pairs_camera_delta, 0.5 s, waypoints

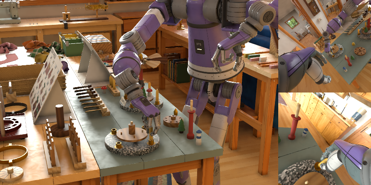R 46 149 1503, 3 96 29, 74 17 -65, 8, tips 15 34 124, 24 56 125, 6 59 126, -10 43 55. L 317 -89 1406, 1 95 32, 100 -3 4, 44, tips 15 -17 124, 23 -76 125, 6 -76 126, -10 -40 66. Base. Camera 701, -2 -95 -32

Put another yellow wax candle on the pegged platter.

R: position x=+0 y=-15 z=-5 grip=+19 thumb thumb_x=+0 thumb_y=-9 thumb_z=+0 index index_x=+0 index_y=+12 index_z=+0 middle middle_x=+0 middle_y=+10 middle_z=-1 ring ring_x=+0 ring_y=-3 ring_z=+9 | L: position x=+0 y=+0 z=+0 rotation rx=+0.0 ry=+0.0 rz=+0.1 grip=+1 thumb thumb_x=+0 thumb_y=+0 thumb_z=+0 index index_x=+0 index_y=+0 index_z=+0 ring ring_x=+0 ring_y=+0 ring_z=-1
